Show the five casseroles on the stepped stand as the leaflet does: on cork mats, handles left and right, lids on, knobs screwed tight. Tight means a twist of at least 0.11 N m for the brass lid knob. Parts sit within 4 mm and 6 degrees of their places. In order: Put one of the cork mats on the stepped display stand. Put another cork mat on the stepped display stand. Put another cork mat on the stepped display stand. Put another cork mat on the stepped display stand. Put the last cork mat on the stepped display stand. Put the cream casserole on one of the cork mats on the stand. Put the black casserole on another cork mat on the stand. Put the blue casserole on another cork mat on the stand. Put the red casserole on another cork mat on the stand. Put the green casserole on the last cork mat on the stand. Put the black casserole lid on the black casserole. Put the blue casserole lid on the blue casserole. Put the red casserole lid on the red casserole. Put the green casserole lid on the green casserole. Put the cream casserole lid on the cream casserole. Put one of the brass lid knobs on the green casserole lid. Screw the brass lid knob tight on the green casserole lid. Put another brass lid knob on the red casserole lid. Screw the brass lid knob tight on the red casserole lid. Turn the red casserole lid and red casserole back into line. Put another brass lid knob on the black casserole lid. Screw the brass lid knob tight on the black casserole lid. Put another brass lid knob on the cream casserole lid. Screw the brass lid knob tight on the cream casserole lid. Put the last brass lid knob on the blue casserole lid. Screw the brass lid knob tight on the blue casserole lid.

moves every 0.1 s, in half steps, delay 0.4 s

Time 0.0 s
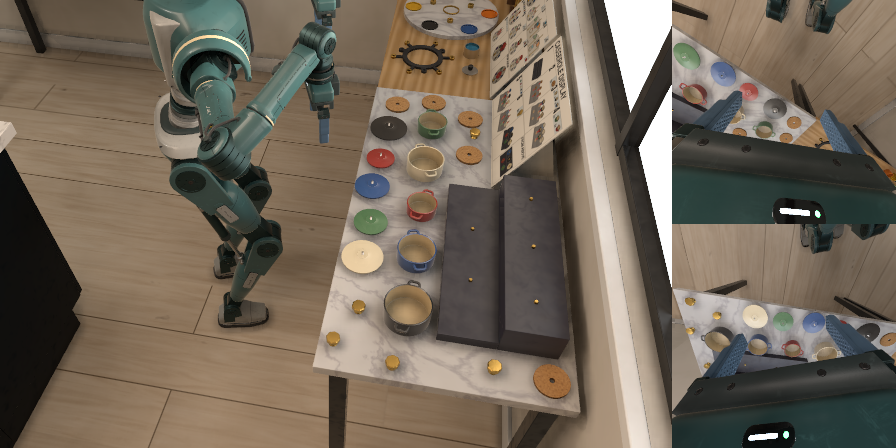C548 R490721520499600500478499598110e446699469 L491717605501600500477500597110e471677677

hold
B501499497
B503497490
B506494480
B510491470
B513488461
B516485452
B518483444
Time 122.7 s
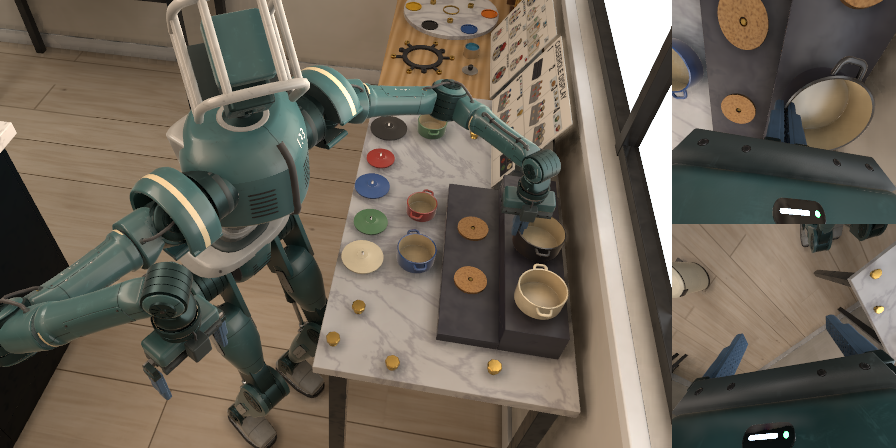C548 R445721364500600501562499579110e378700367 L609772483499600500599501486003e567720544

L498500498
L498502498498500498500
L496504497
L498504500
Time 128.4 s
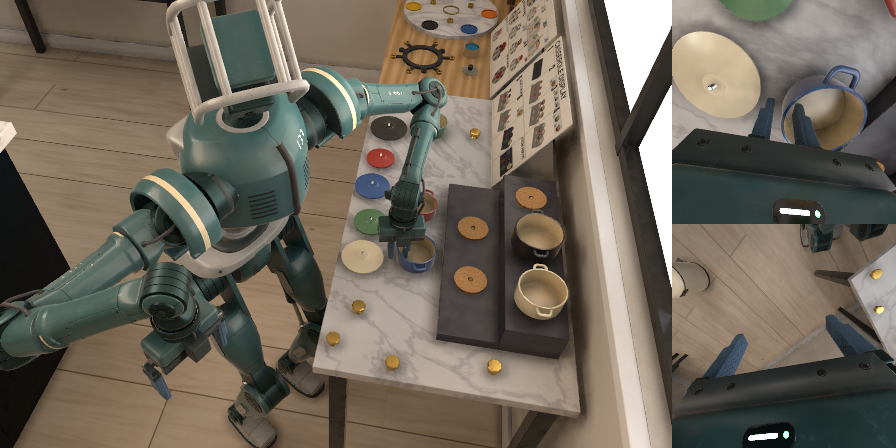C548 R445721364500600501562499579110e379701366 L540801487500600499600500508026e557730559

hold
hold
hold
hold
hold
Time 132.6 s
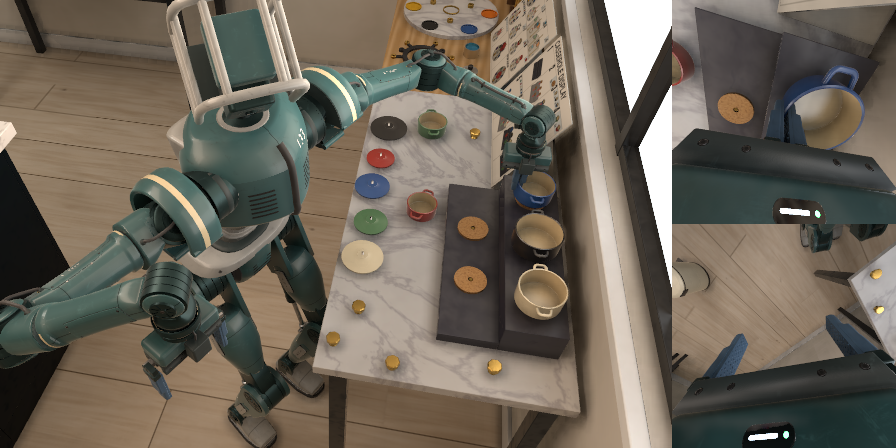C548 R445721365500600501562499579110e378700366 L617775524499600500599501486003e556714566

L500504500
L498506500
L498506502
L498506502500502502500
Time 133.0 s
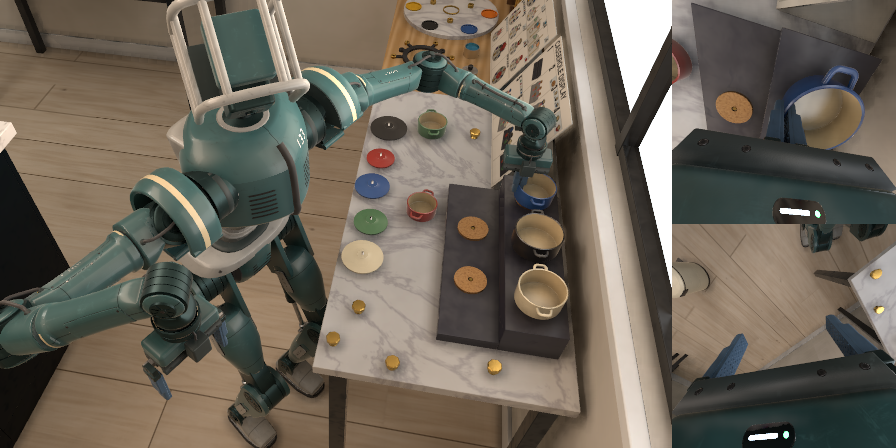C548 R445721364500600501562499579110e378700366 L618775523500600500599500486003e556715565

hold
hold
L500498500
L500494502
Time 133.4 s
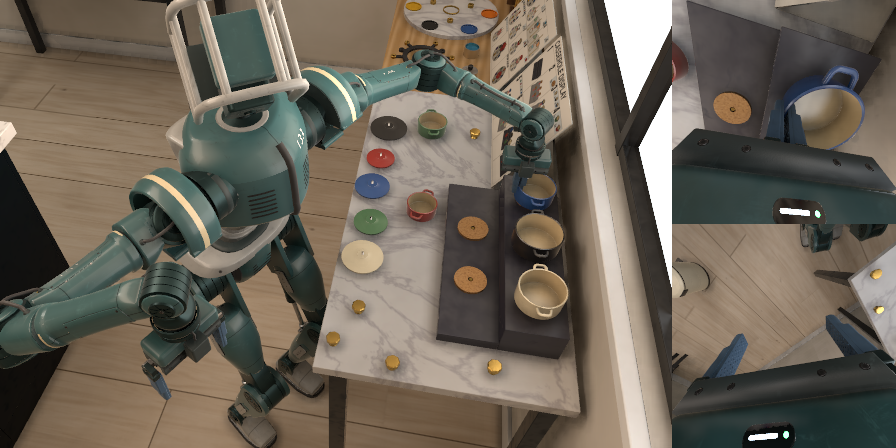C548 R445721364500600501562499579110e378700366 L618776523501600499599498486003e556714566

L499494504
hold
L499498504
L500500500
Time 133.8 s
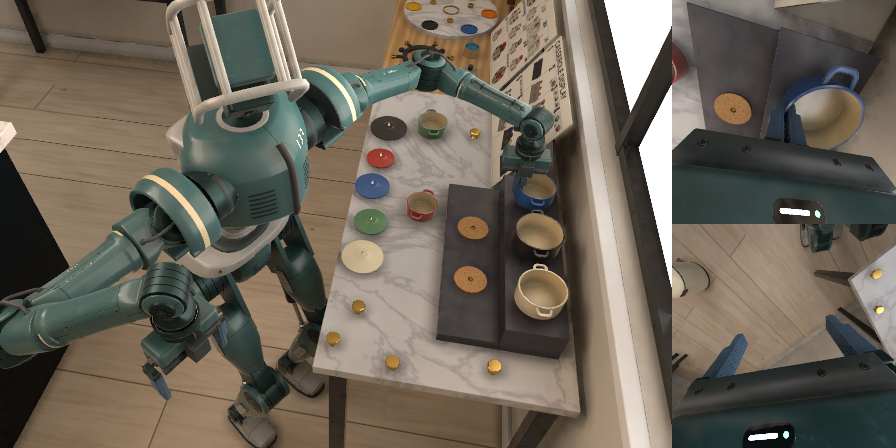C548 R445721364500600501562499579110e378700367 L618776523501600499599499486003e556714566

hold
hold
L500502500500500502523
hold
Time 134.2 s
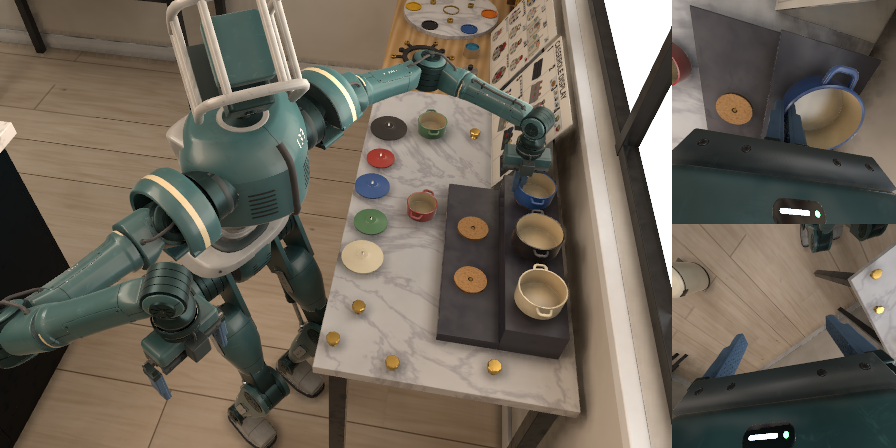C548 R445721364500600501562499579110e378700366 L618776524500600499599500485003e556714566

hold
hold
hold
hold
hold
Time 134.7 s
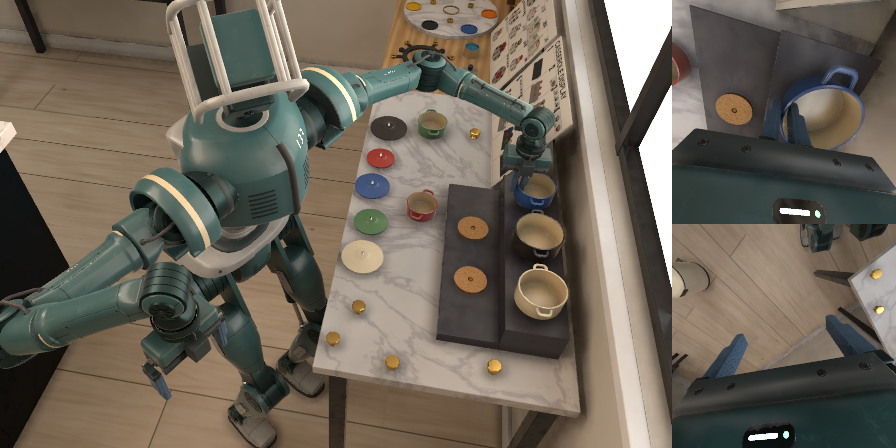C548 R445721364500600501562499579110e378700366 L618776524499600499599500486016e556715566

hold
L500490500
L500476502
L497460504
L489452504
L462462508500502500500
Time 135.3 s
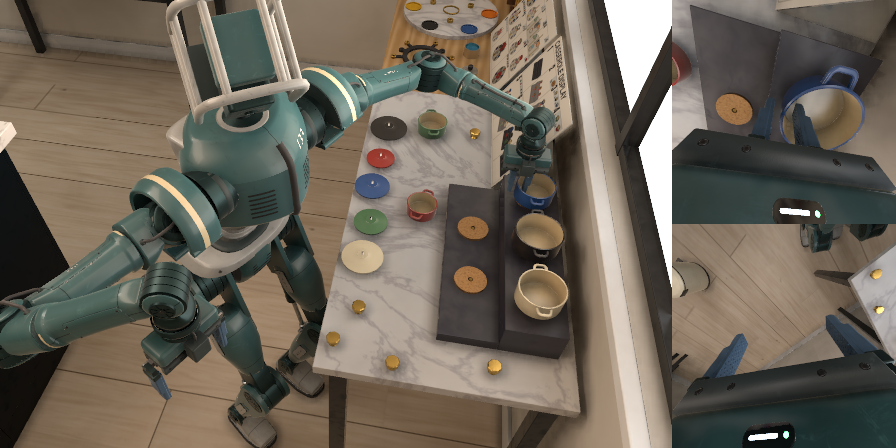C548 R445721364500600501562499579110e378700366 L618776524499600499599501486026e556715566

L431480515500506500500
L416498514500508500500
L415508512500508500500
L415510512500508502500
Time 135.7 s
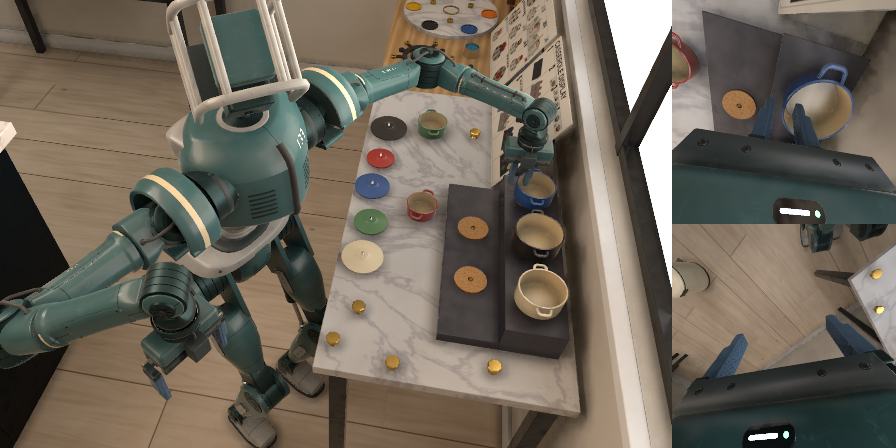C548 R445721364500600501562499579110e378700366 L617768524499600499599500486026e555713567

L415508512500508502500
L415514512500508502500
L419520511500510502500e455470527
L421528511500510502500
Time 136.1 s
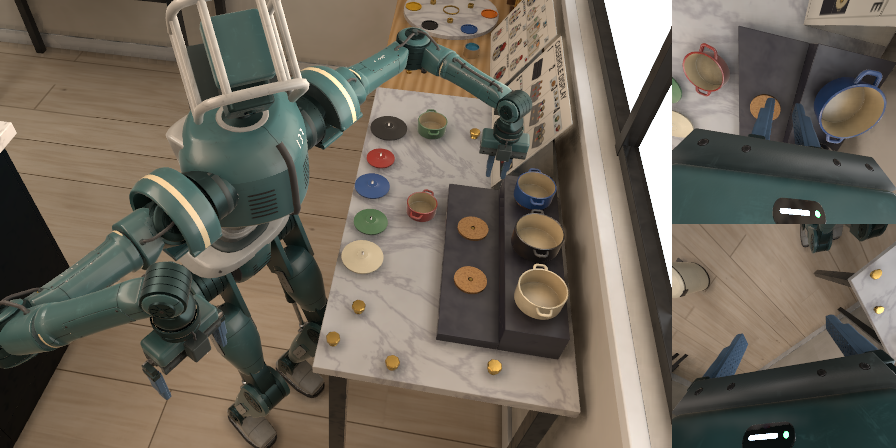C548 R445721365500600501562499579110e378700366 L600767527500600500598500480026e545705578

L425534510500512500500
L425540512500514500500
L425538512500514500500
L425538510500512502500
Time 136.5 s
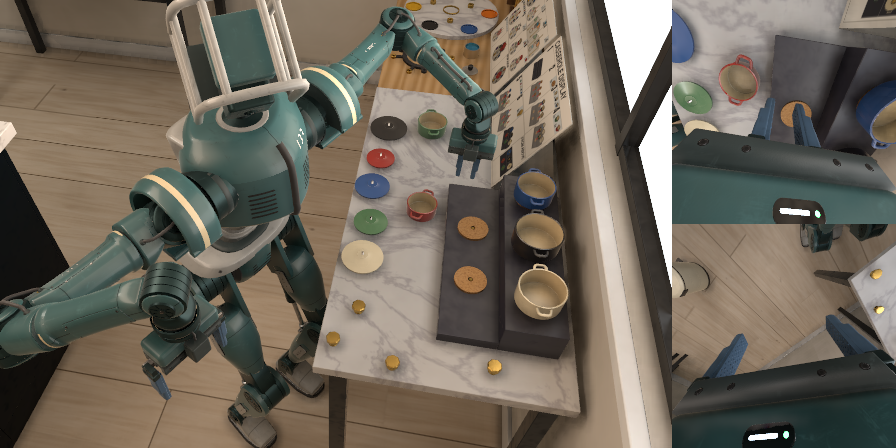C548 R445721364500600501562499579110e378700367 L581770530499600500597501474026e535696585

L430540508500512502500
L440542508500510500500
L454544506500508500500
L473542504
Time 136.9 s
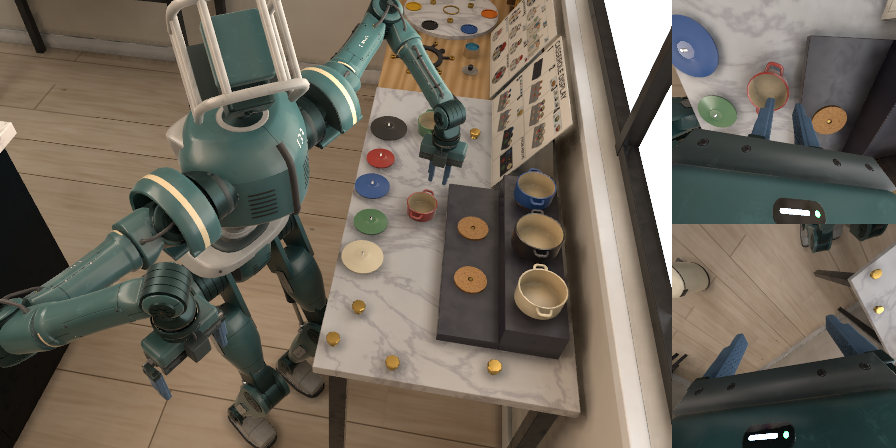C548 R445721364500600501562499579110e378700367 L565778532500600500594500465026e527690588

L491536503
L500522502
L500512502
hold
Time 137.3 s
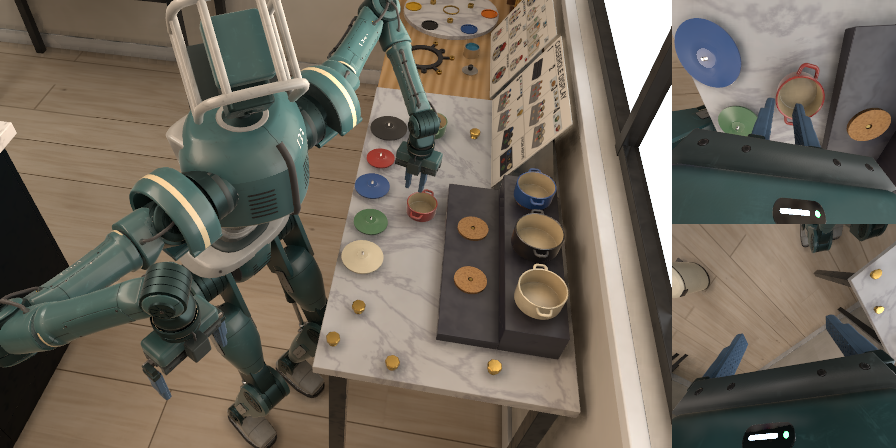C548 R445721364500600501562499579110e378700367 L552787534500600500591500458026e526687588

hold
hold
L498508500
L498520502
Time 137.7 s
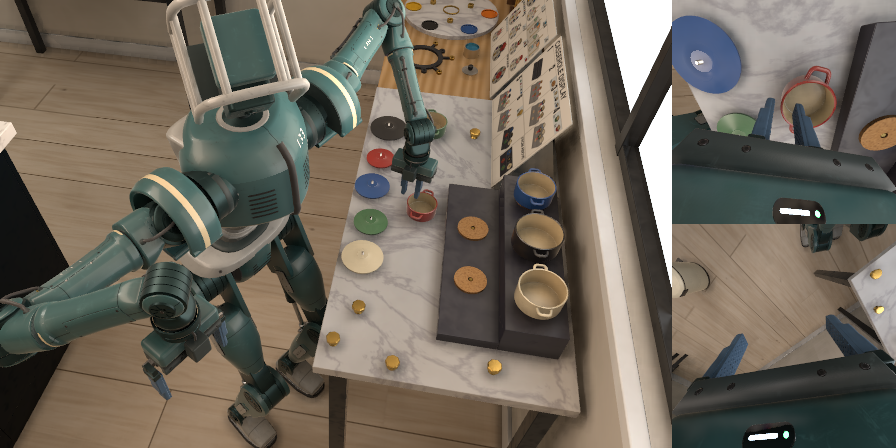C548 R445721364500600501562499579110e378700367 L551792534499600500590501457026e528689587

L497528504
L498530502
L496530499
L494528499
L498518500
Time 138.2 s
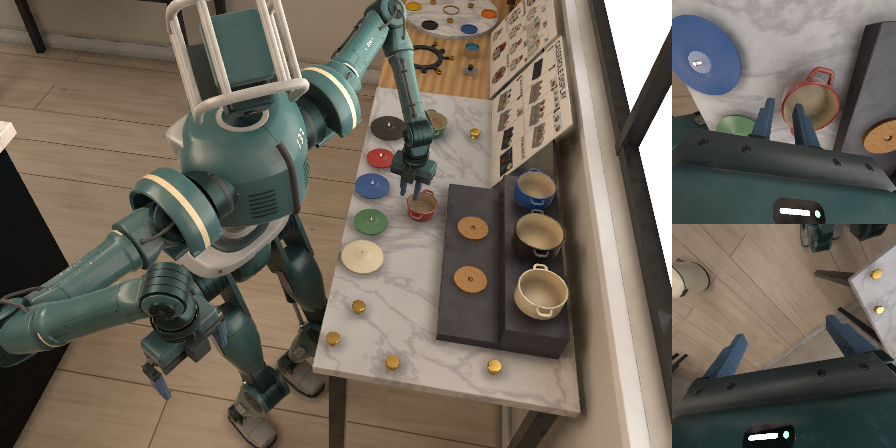C548 R445721364500600501562499579110e378700367 L550795535499600500590501457026e530690587

L500510500
hold
hold
hold
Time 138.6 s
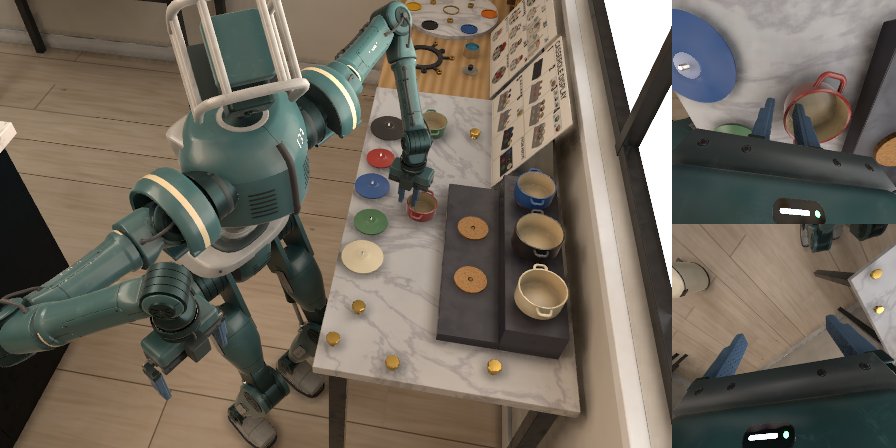C548 R445721364500600501562499579110e378700367 L549801535499600500590501457026e533694585

L500500500500500500474
hold
hold
hold
hold
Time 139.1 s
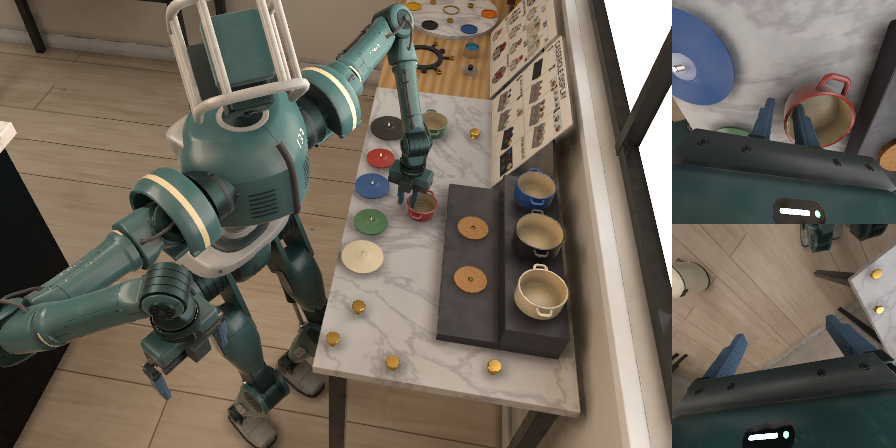C548 R445721364500600501562499579110e378700367 L549803535499600500590501457026e534694585

hold
hold
hold
L498490500e491500505
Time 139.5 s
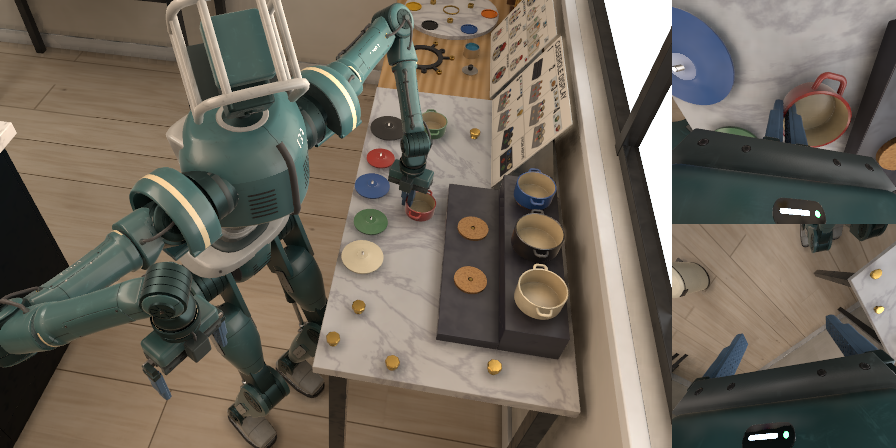C548 R445721364500600501562499579110e378700367 L550802535500600500590500457004e534694585

L498476500
L502456498
L505442497
L516438489500496498500
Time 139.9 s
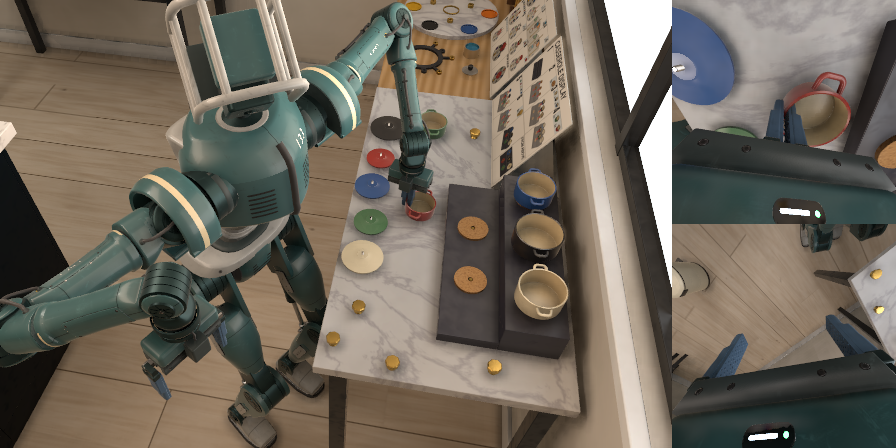C548 R445721364500600501562499579110e378700367 L549802535500600500590500457004e534694585

L533440475500492500500
L551460462498488500500
L565480452498484498500
L566490446500482498500
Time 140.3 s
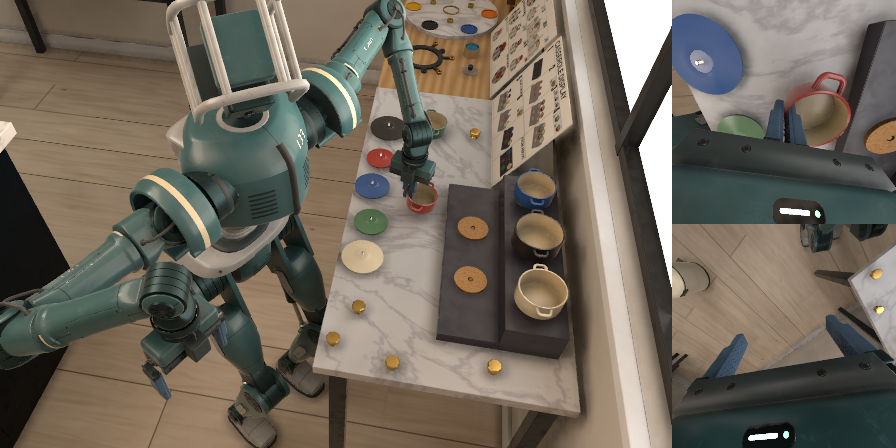C548 R445721364500600501562499579110e378701366 L550792534499600500591501458004e529690587

L564490446500482498500
L566488448498482498500
L565490450498482498500
L563496454500484498500
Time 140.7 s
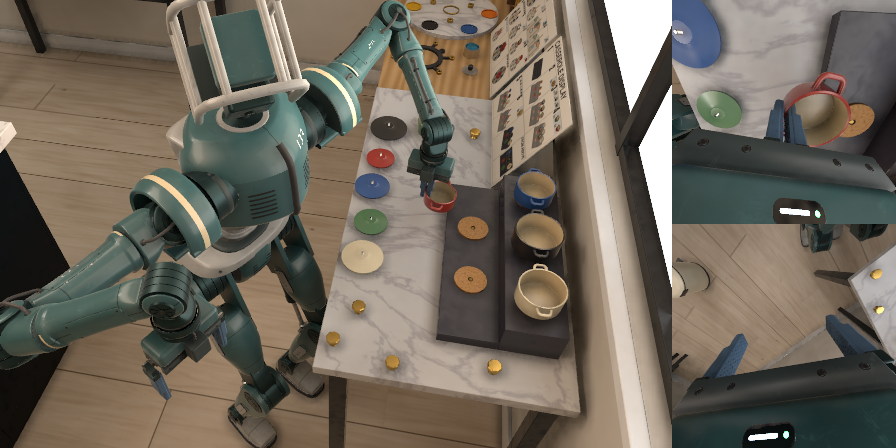C548 R445721365500600501562499579110e378701366 L561785525499600500594501467004e532694586

L556502459500486500500
L535516475
L512526490498496498500
L498522500
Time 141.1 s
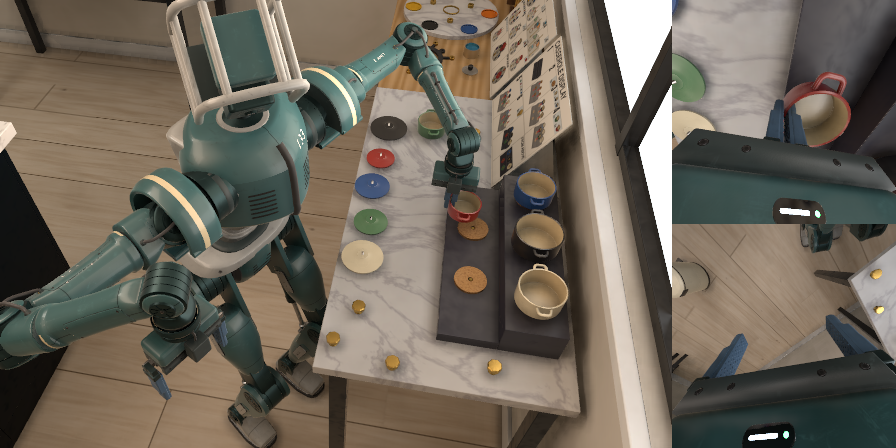C548 R445721365500600501562499579110e378701366 L576783514499600500598501480004e544704579

L498508502
hold
L500498500
L500498500500500498500
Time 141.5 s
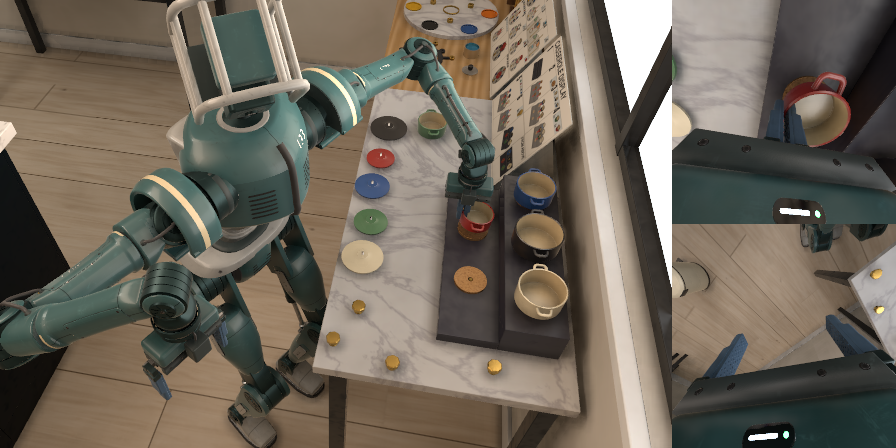C548 R445721364500600501562499579110e378701366 L582788509498600499599501486004e550711574

hold
hold
L500502500
L500506500
L500510500
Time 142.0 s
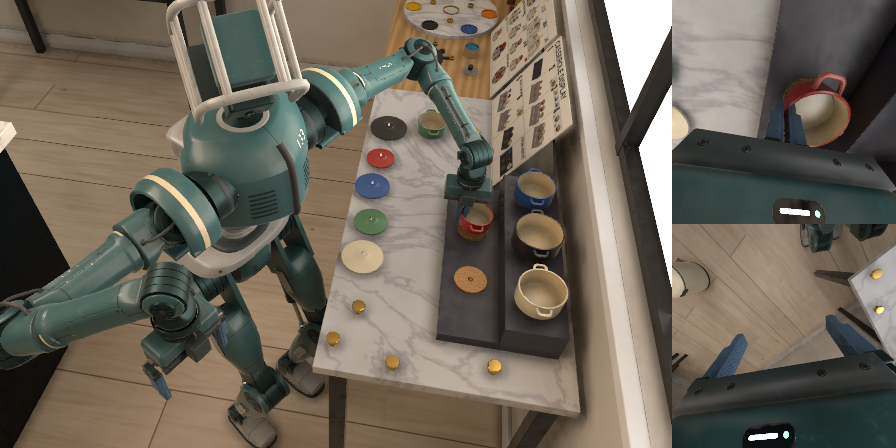C548 R445721364500600501562499579110e378701366 L582788510499600500599501486004e550711574

L500512500
L500514500
L500512500
L500506498
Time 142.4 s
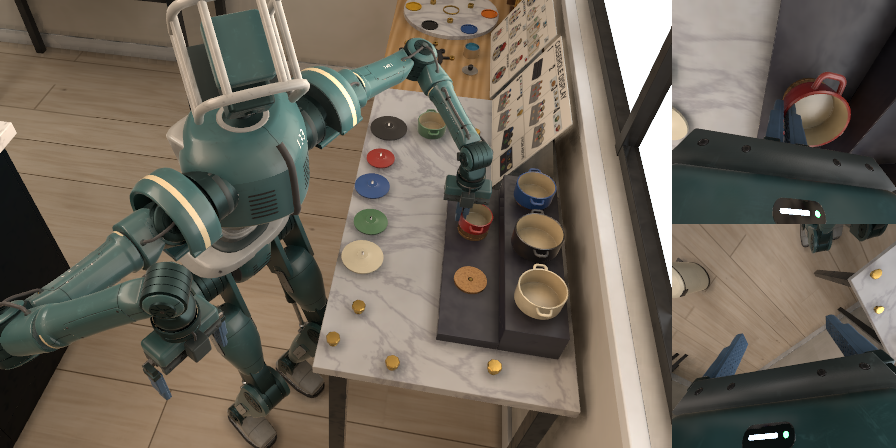C548 R445721364500600501562499579110e378701366 L582790510499600499599501486004e550711573

L498504500
hold
hold
L500506500500502502522
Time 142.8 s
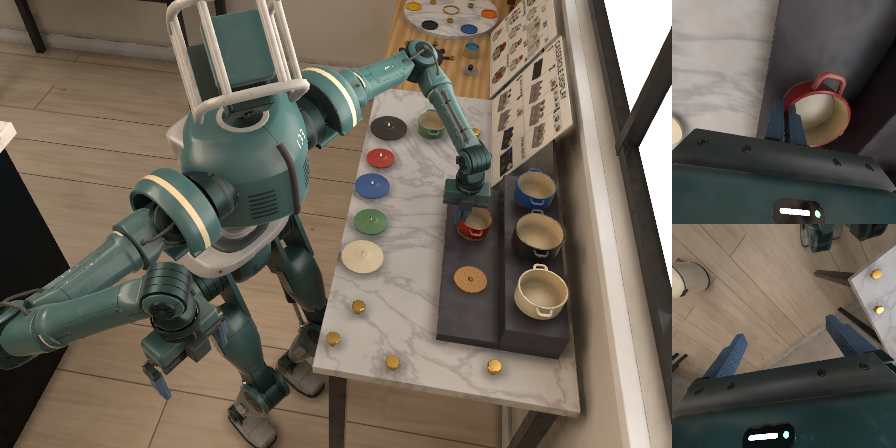C548 R445721364500600501562499579110e378701366 L582792509500600499599500486004e550712573

hold
hold
hold
hold
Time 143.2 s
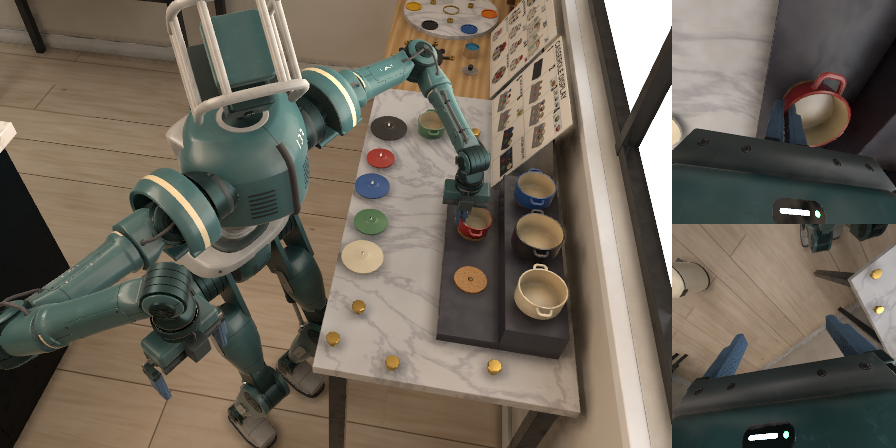C548 R445721364500600501562499579110e378701366 L582793509501600499599499486004e550712573

hold
hold
hold
L498486500
L498470500
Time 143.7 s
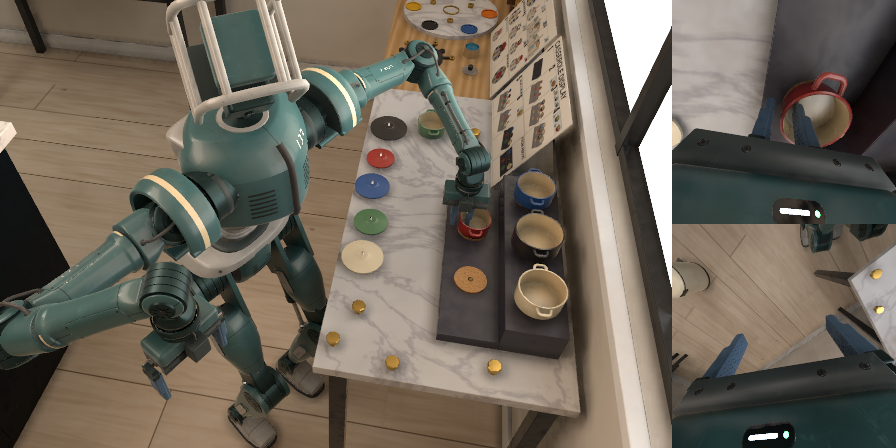C548 R445721364500600501562499579110e378701366 L582793509500600499599500485026e550713573

L498454502
L497444506
L495442528502498502500
L491448553
L488468571500496500500
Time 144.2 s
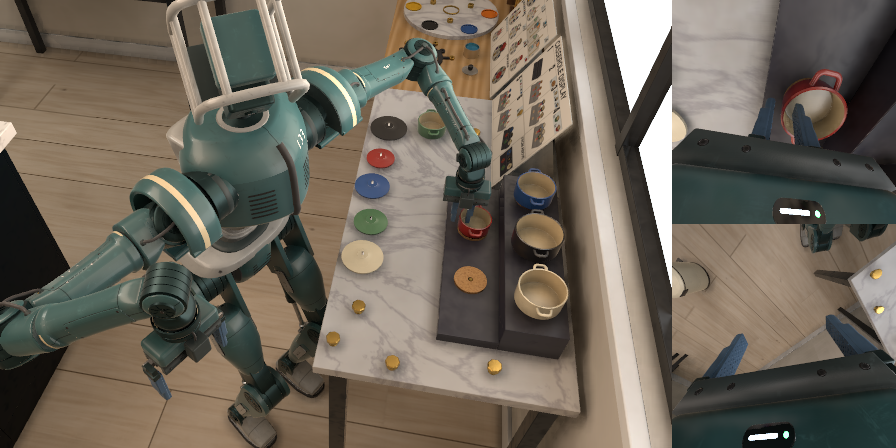C548 R445721364500600501562499579110e378701366 L581789509500600499599500485026e550711573

L486486583e440454543
L484496584500496500500
L484498582
L483502586500496500500
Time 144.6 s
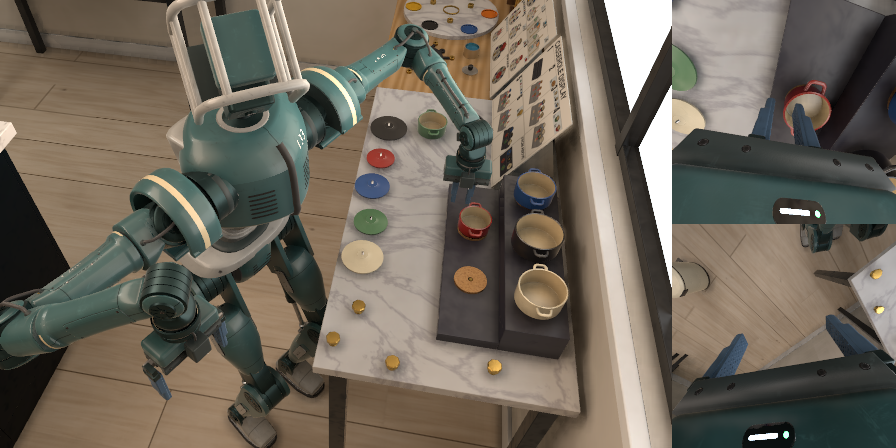C548 R445721364500600501562499579110e378701366 L580777517499600500599501487026e545705579

L483500586500496500500
L483500588500496500500
L483502588
L483504588502496500500
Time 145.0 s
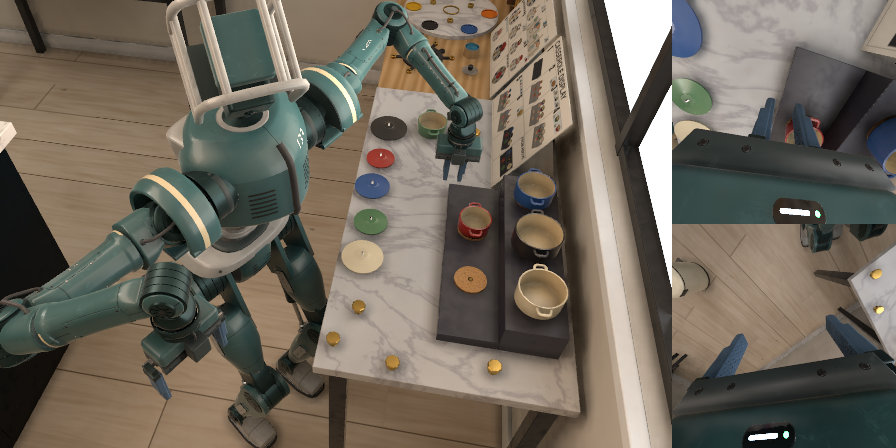C548 R445721364500600501562499579110e378700367 L576776536500600499599500490026e531695587

L483504588
L487506589500496500500e458492507
L489508589
L489510589500498500500
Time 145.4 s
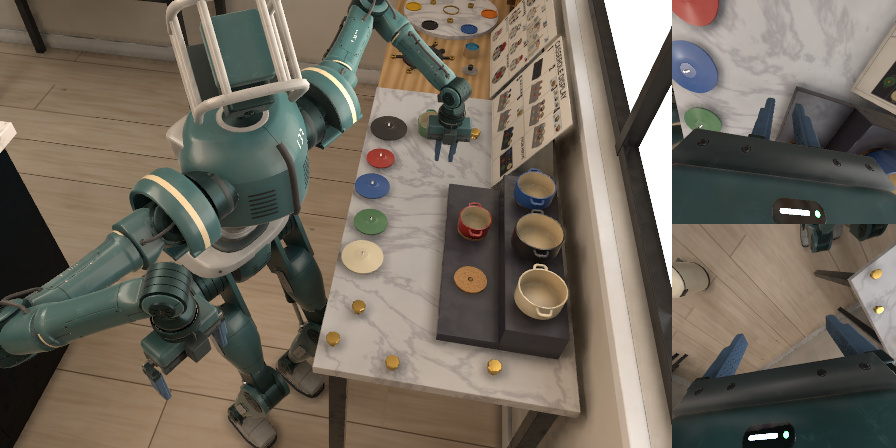C548 R445721364500600501562499579110e378700367 L573777555500600499600500492026e519686590

L489510589500496500500
L487508589
L485506587502498500500
L485504587502496500500
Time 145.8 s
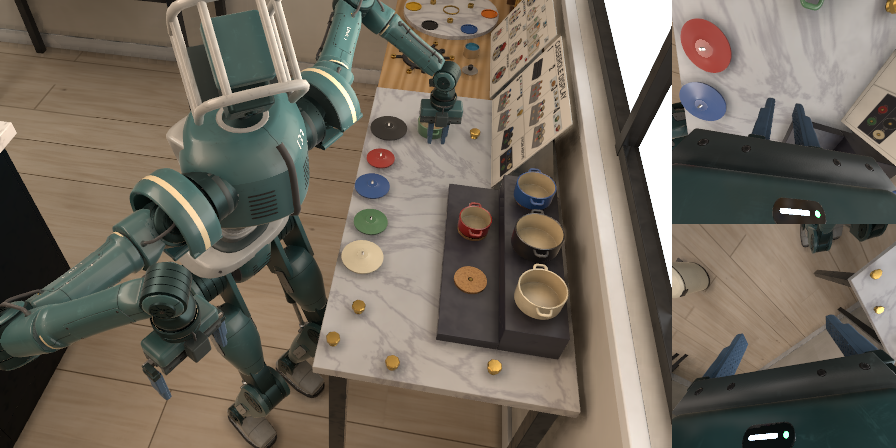C548 R445721364500600501562499579110e379701366 L570778575500600499600500495026e510684592

L488504585
L488504585500496500500
L488508583
L488522569502498500500
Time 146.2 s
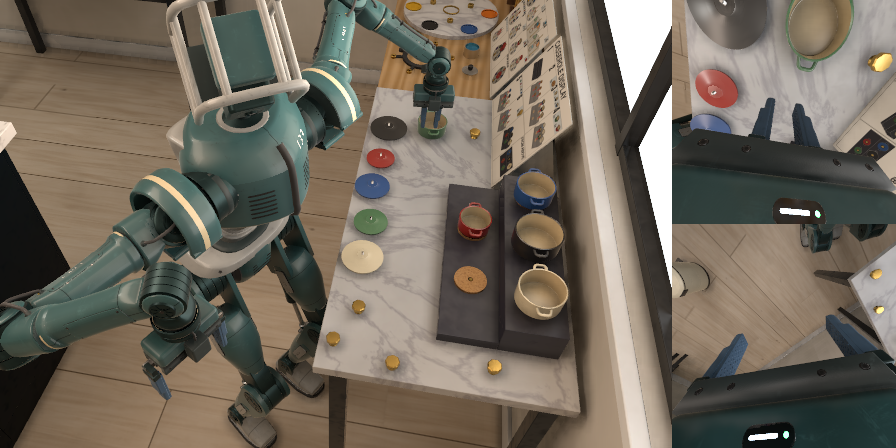C548 R445721364500600501562499579110e379701366 L567780594500600499600500497026e505684593

L489536553502498500500
L493540529
L498536510
L500526500
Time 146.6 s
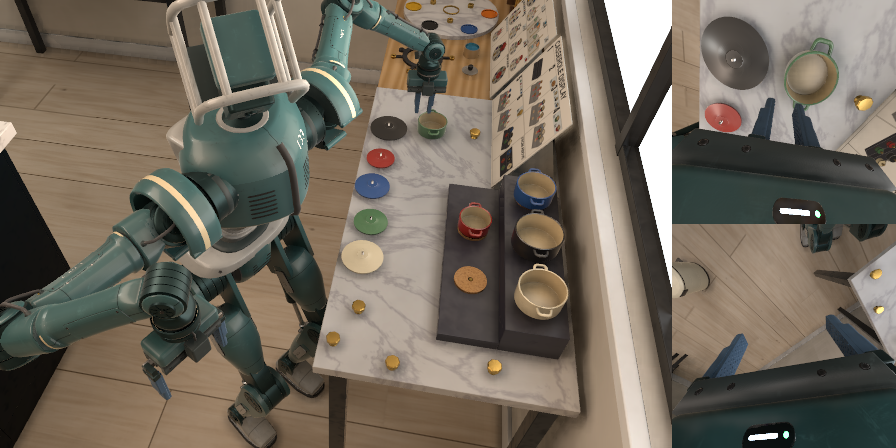C548 R445721364500600501562499579110e379701366 L564781613500600499600500500026e503688594

L500514500
hold
L502502500
hold
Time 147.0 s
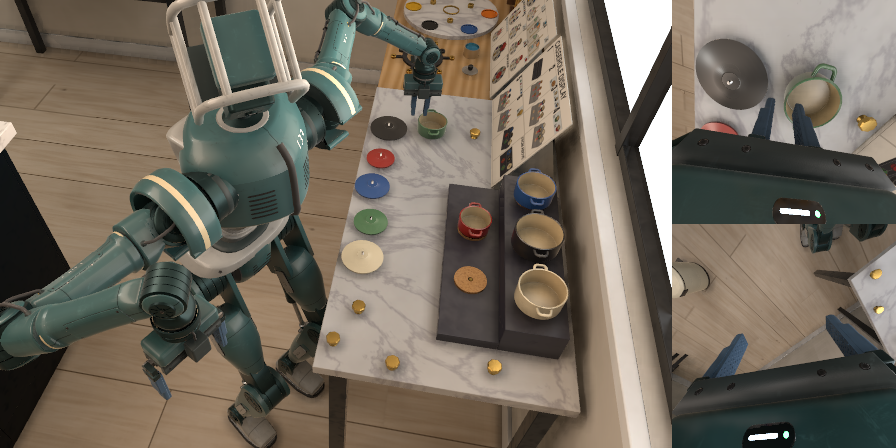C548 R445721364500600501562499579110e379701366 L563790618500600499600500500026e505693595

L500500500
hold
hold
L502510498
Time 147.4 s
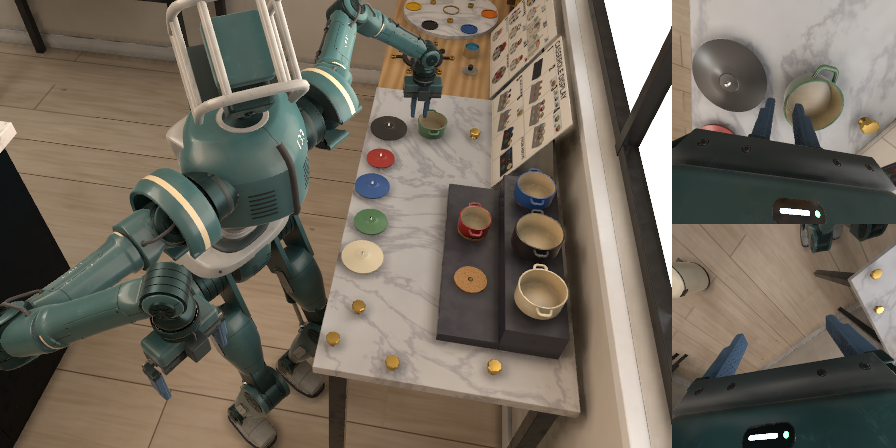C548 R445721364500600501562499579110e379701366 L563791618500600500600500500026e506694595

L502520498
L504528499
L504532499
L504534499
L502532498
L500522498
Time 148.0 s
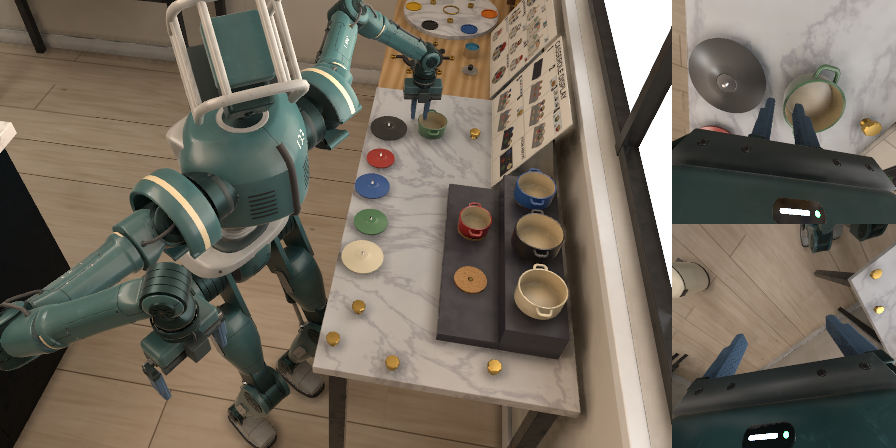C548 R445721364500600501562499579110e379701366 L563793618500600500600500500026e507695595

L498510500
hold
hold
L500500500
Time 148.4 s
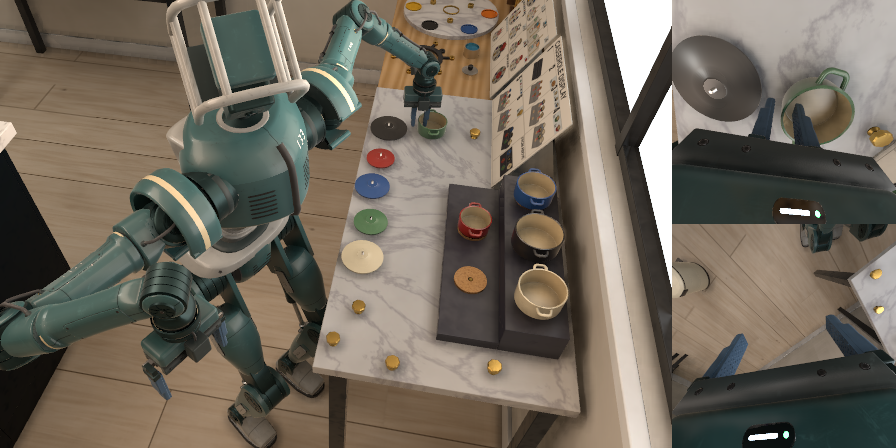C548 R445721364500600501562499579110e379701366 L564800617499600500600501500026e510699595

hold
L500500500500500500474
hold
hold
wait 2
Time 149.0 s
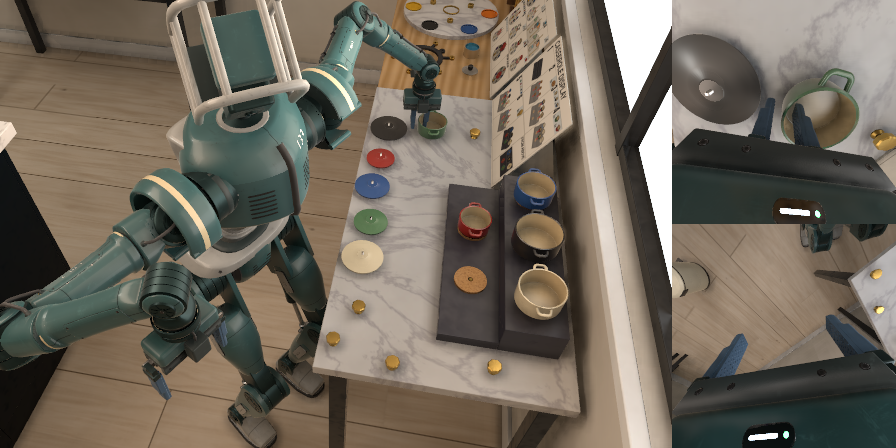C548 R445721364500600501562499579110e379701366 L564801617500600500600500500026e511699595

hold
L500504500
hold
hold
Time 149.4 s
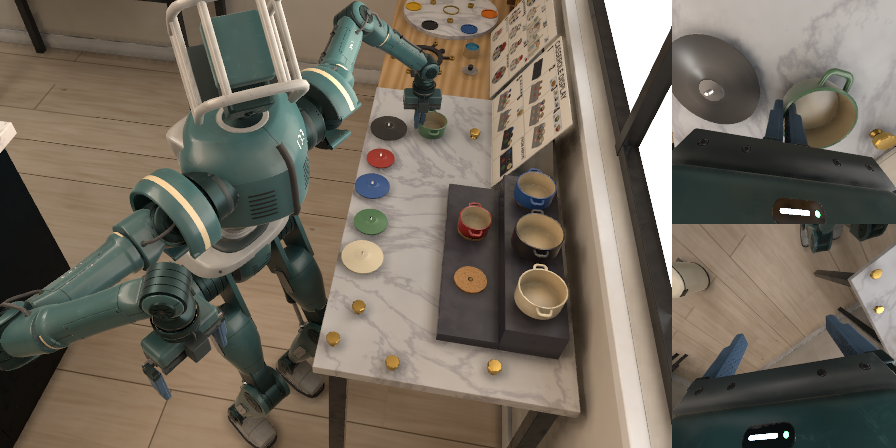C548 R445721364500600501562499579110e379701366 L564801617500600500600500500004e510699595

L498490500
L498476500
L500454502
L498438500
L500424486
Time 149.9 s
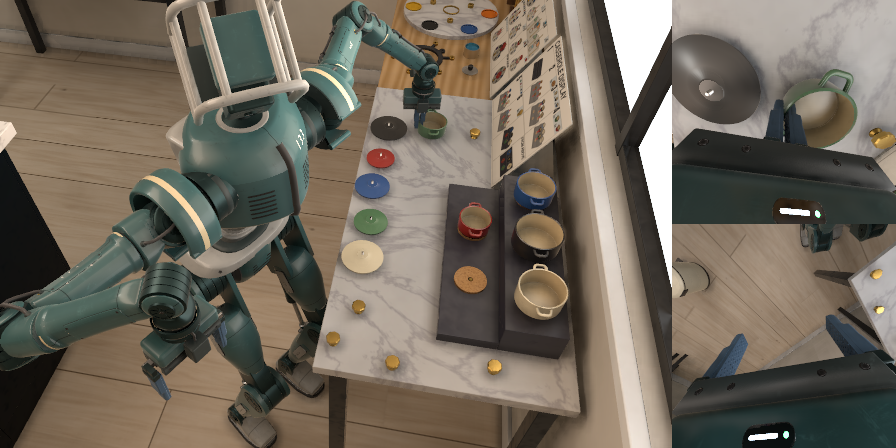C548 R445721364500600501562499579110e379701366 L564801617501600500600499500004e510699595

L503424468
L504444440498502500500
L504470417498504500500
L508484406
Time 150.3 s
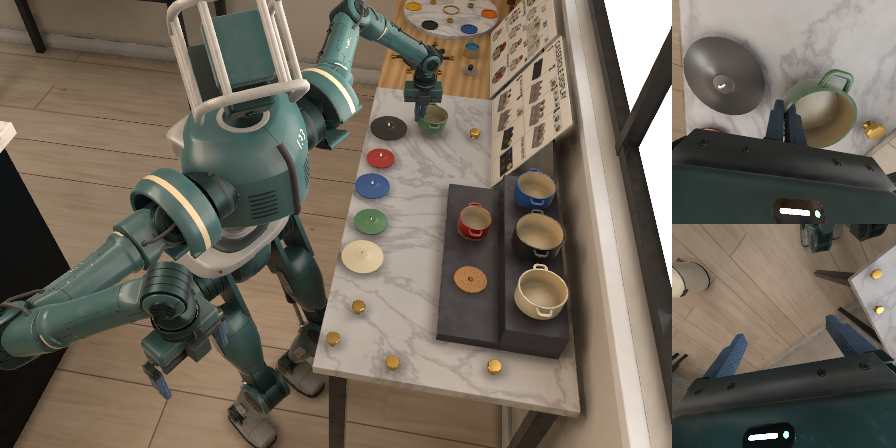C548 R445721365500600501562500579110e379701366 L563793617499600500600501500004e507695595

L508490404500502498500
L506492404
L504492407498504498500
L505492410498504500500
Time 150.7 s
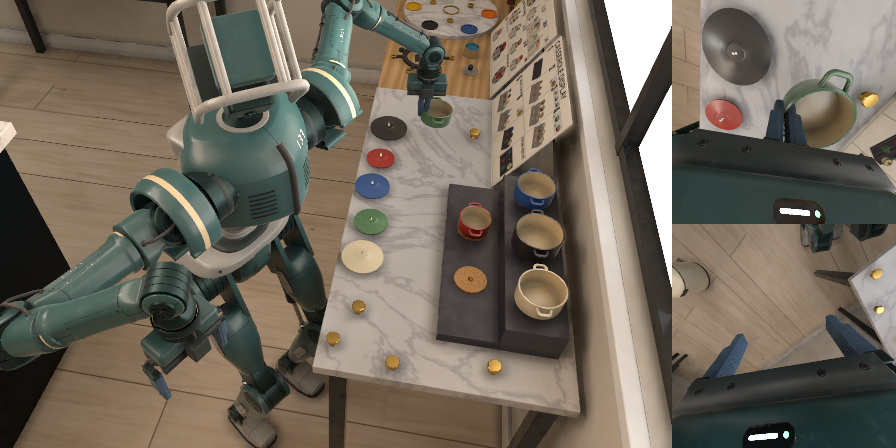C548 R445721365500600501562500579110e379701366 L564781605499600499600501499004e502686594

L507492410
L505490410500504500500
L505488412
L505490410498502498500e529514499
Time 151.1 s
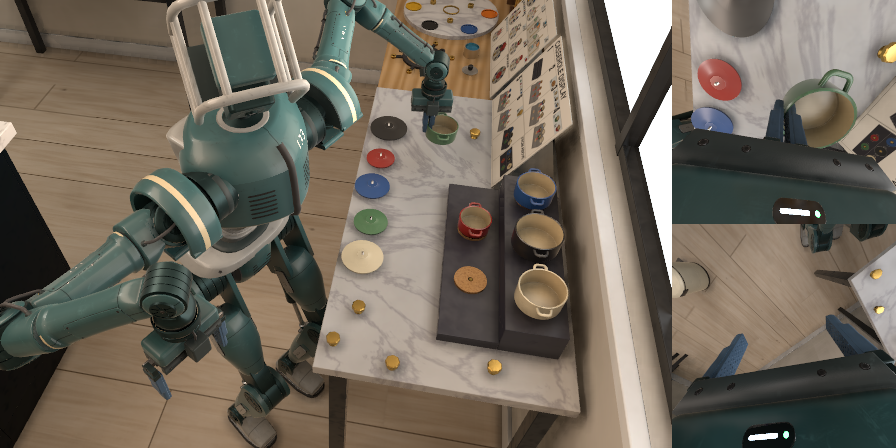C548 R445721365500600501562500579110e379701366 L565780585499600500600501497004e505682592

Re497494504 L503494409498502498500
L505494410498504498500
L505492410
L504492405498504498500
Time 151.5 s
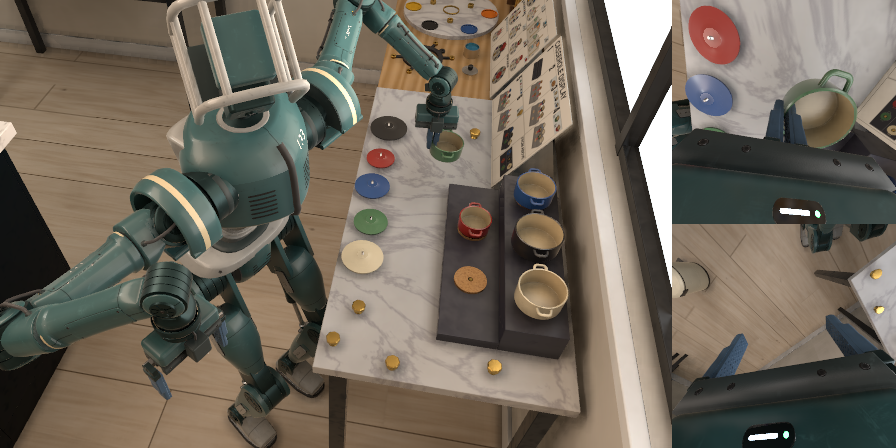C548 R445721365500600501562500579110e379701366 L566778565499600500600501495004e511681591

L502494405
L504492407500504500500
L505492410
L507494410498502498500
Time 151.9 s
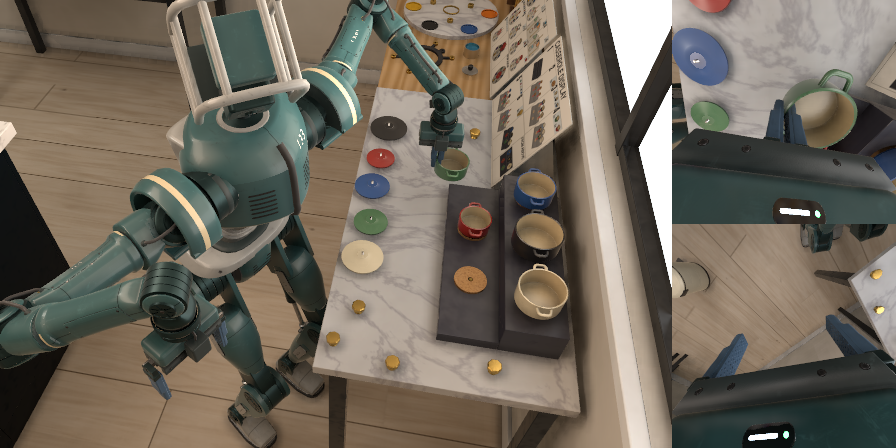C548 R445721364500600501562500579110e378700366 L568777545499600500600501493004e520686590

L507494410498502498500
L504492405
L502494405498502498500
L502494405498504498500
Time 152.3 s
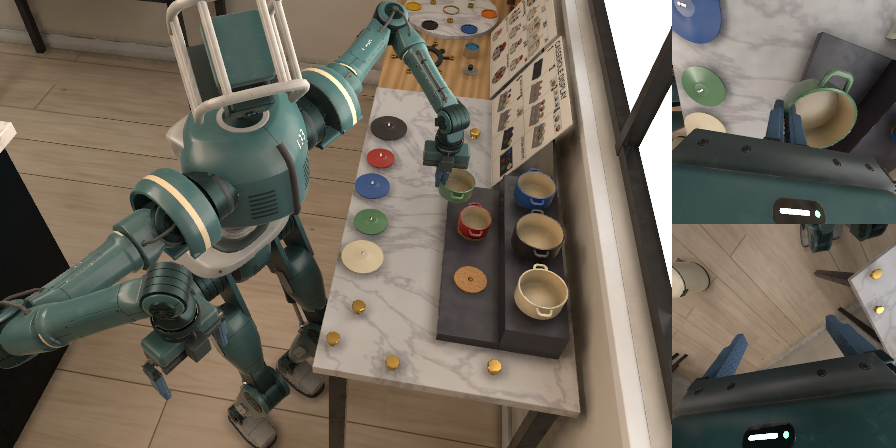C548 R445721364500600501562499579110e378700366 L568776525499600500600501490004e534695586

L502494405e561552427
L503494409e554544422
L505494412498504498500e548538421
L505498412e540534418
